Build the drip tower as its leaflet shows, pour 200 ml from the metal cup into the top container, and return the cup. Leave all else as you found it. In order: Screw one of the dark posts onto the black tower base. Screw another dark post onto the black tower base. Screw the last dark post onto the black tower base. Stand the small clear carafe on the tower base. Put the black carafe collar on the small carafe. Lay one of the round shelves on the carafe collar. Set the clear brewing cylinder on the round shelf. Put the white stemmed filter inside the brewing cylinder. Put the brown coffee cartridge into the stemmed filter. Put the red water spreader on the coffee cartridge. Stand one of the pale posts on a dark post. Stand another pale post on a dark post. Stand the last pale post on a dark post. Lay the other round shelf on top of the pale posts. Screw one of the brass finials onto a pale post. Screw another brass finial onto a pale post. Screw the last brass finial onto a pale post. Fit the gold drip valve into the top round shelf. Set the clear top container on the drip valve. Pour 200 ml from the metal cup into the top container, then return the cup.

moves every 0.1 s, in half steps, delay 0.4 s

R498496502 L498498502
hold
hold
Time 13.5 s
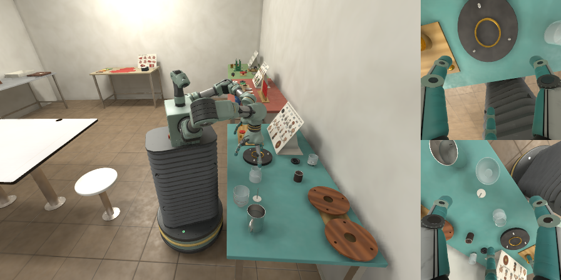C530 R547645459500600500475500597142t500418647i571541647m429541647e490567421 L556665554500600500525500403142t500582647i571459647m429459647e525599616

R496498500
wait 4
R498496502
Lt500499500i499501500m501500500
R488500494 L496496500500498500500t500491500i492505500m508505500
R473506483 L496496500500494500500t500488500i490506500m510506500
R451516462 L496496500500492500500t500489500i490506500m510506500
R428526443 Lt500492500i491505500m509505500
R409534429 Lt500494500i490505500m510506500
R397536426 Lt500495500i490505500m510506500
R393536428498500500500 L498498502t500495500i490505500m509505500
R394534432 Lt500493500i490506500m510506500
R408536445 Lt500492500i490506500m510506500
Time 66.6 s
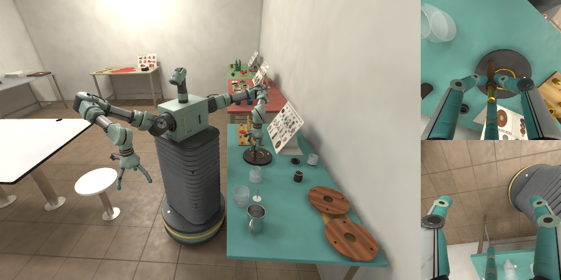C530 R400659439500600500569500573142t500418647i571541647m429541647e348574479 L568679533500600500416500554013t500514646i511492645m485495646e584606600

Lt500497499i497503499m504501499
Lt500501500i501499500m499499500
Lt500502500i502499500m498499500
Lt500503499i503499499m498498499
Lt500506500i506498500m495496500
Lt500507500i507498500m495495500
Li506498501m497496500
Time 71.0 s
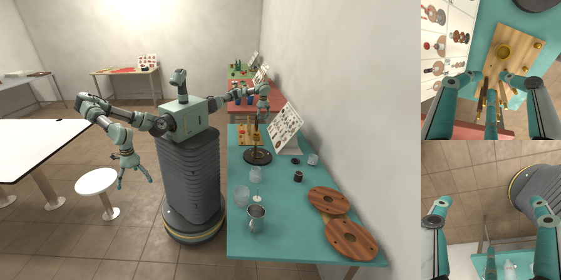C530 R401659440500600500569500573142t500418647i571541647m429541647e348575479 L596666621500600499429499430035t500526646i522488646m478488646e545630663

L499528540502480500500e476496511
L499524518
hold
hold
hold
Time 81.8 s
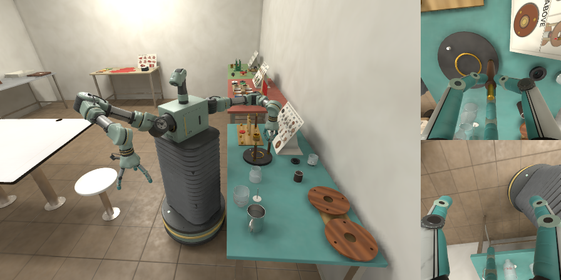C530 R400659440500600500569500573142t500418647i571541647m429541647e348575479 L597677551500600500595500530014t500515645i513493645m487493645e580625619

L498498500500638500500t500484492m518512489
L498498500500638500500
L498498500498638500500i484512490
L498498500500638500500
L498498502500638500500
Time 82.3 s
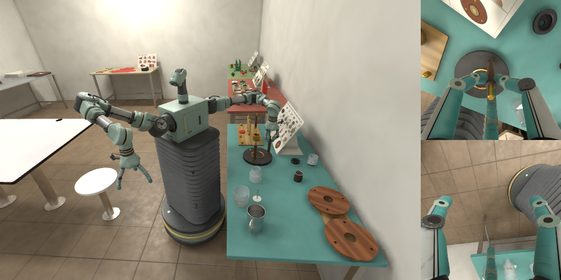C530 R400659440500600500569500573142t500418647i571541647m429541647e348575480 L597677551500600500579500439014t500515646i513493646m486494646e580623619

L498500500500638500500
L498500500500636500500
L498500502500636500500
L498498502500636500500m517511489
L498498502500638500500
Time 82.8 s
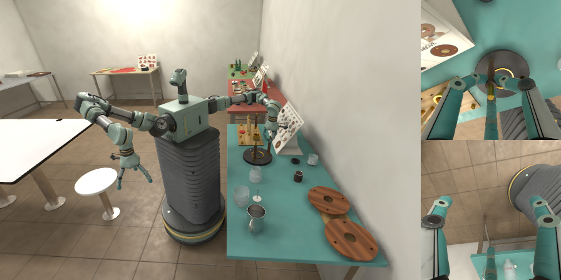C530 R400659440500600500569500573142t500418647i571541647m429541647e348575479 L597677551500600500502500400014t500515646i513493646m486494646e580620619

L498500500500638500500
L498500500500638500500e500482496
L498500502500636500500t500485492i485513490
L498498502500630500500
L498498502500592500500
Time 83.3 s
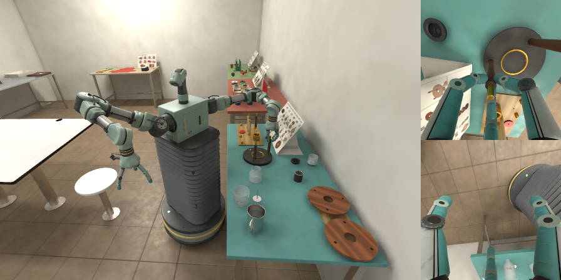C530 R400659440500600500569500573142t500418647i571541647m429541647e348575480 L597677551500600500418500443014t500515646i513492646m486494646e580618620

L498500500500550500500
hold
L498498502500504500500
hold
hold
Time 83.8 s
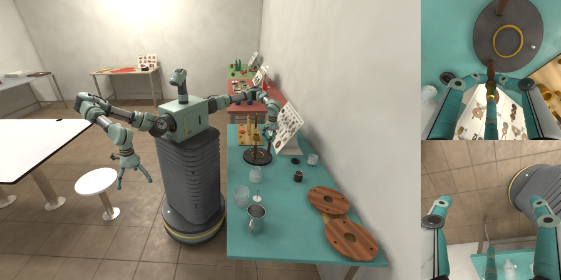C530 R400659440500600500569500573142t500418647i571541647m429541647e348575480 L597678551500600500407500536014t500515646i513493646m486494646e580615620

hold
Lt500492496i492507495m509505495
Lt500499500i499500500m501500500
L498500500500498500500t500502500i501499500m499499500
L500500500500490500500t500503500i502499500m498499500
L500500500500454500500t500504500i503499500m497499500
L500498502500414500500t500505500i505498500m496498500
L500498502500382500500m496497500
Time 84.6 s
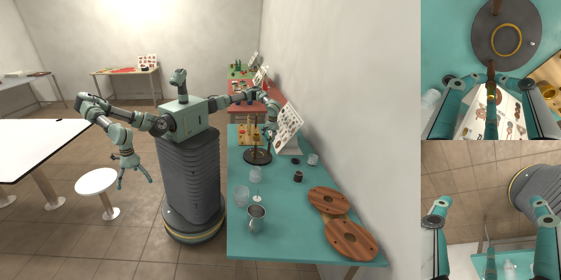C530 R400659440500600500569500573142t500418647i571541647m429541647e348575480 L597677551500600500408500539016t500516646i514492646m486493646e580615620

L500498502500368500500
L500498502500364500500
L498498502500364500500t500501500
L498496500500364500500
L498496500500364500500i501499500
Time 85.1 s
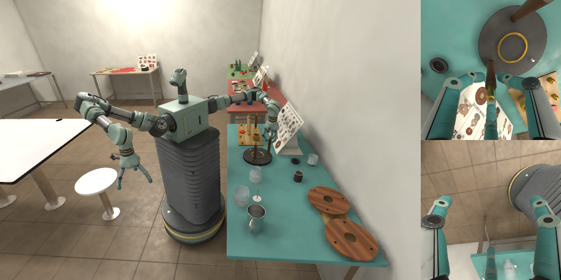C530 R400659440500600500569500573142t500418647i571541647m429541647e348575480 L597678551500600500400500492027t500522646i518490646m481490646e580616619

L498498500500364498500
L498498502500364498500
L498498502500364498500
L500498502498364500500e500506500
L500498502498364500500
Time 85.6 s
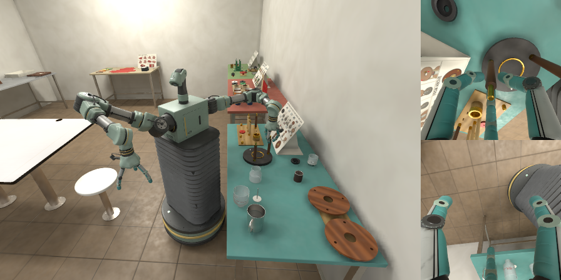C530 R400659440500600500569500573142t500418647i571541647m429541647e348575480 L597678551500600500452500412030t500523646i520489646m480489646e580619619

L500498502498364500500
L498498502500364500500
L498498500500364500500
L498498500500364500500
L498496500500364500500
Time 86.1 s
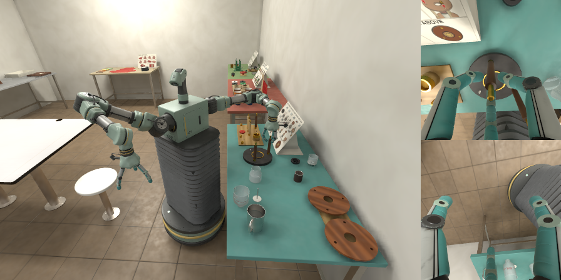C530 R400659440500600500569500573142t500418647i571541647m429541647e348575479 L597678551500600500546500411030t500523646i520488646m480489646e580621620

L498496502500364500500
L498498502500364500500
L500498502500364500500
L498498500500364500500
L498498500500364500500
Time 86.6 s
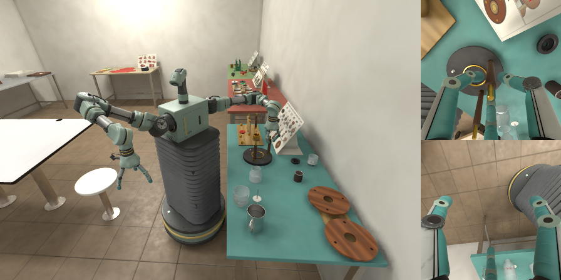C530 R400659440500600500569500573142t500418647i571541647m429541647e348575479 L597678551500600500599500489030t500523646i520488646m480489646e580624619

L498498500498364500500
L500498502498364500500
L500498502500364500500
L498498502500364500500
L498498502500370500500t500497500i497502500m503501500e500512498
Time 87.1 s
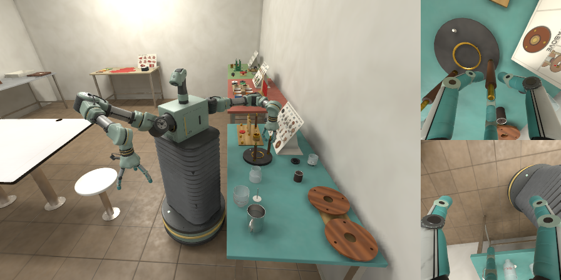C530 R400659440500600500569500573142t500418647i571541647m429541647e348575479 L597678551500600500564500577030t500523646i520488646m480489646e580627619

L498498502500406500500m504502500
L498498502500448500500t500496500i497502500
Lt500496500i496502500m504502500
Li496502500m504502500
Lt500496500m504502500
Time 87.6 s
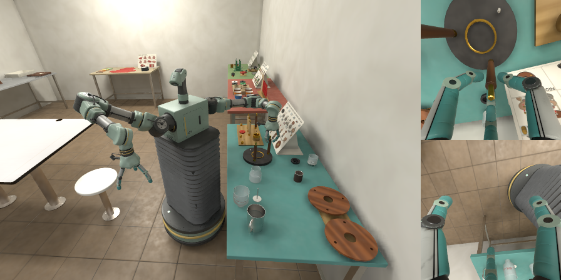C530 R400659440500600500569500573142t500418647i571541647m429541647e348575479 L597678551500600500473500596028t500522646i519489646m481489646e580631618

Lt500496500i496502500m504502500
Lt500501500i498501500m500499500
Lt500496498i493504497m508504496
Lt500489494i486508491m515509490
Lt500489495m515509492
L500498502i487508492
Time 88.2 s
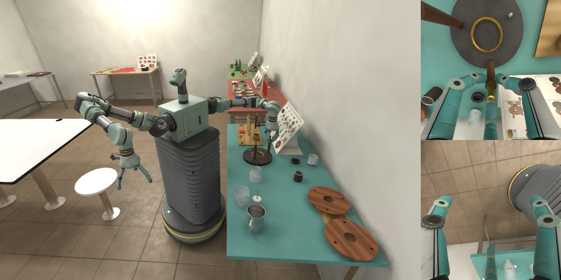C530 R400659440500600500569500573142t500418647i571541647m429541647e348575479 L597678551500600500460500592018t500517646i515491646m485492647e580631618

Li488507493
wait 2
L498498502500544500500
L498498502500586500500
L498498502500622500500
L498498502500632500500
L498498502500634500500t500489495i486509492m515509491
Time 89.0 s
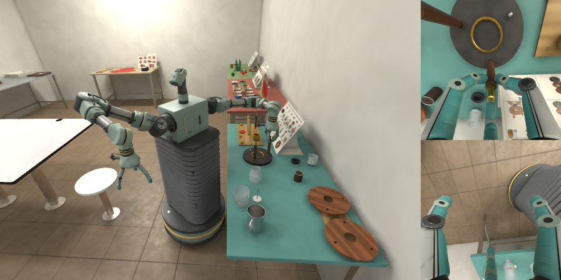C530 R400659440500600500569500573142t500418647i571541647m429541647e348575479 L597678551500600500460500592015t500516646i513492646m487493646e580631618

L498498502500634500500t500487493i484510490m517510489
L498498502500634500500t500486493i482511489m519511488
L498498502500636500500
L498498502500636500500m519510488
L500498502500636500500i483512489
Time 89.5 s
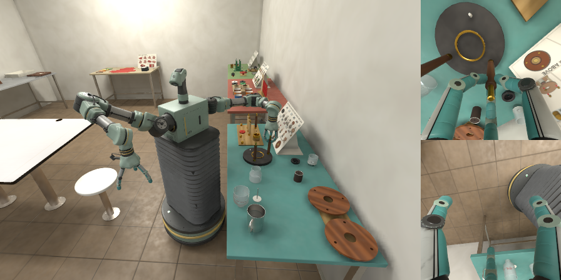C530 R400659440500600500569500573142t500418647i571541647m429541647e348575479 L597678551500600500543500590014t500515646i513492646m487493646e580629619

L500498502500634500500
L500498502500634500500
L498498502500634500500
L500498502500636498500
L498498502500636498500
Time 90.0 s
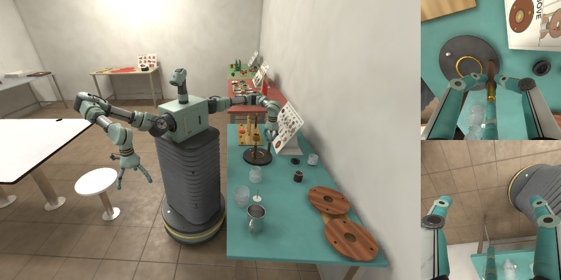C530 R400659440500600500569500573142t500418647i571541647m429541647e348575479 L597678551500600500599500514014t500515646i512492646m487493646e580626619

L500498502500636500500
L500498502500634500500
L500498502500634500500
L498498502500634500500
L498498502500636500500
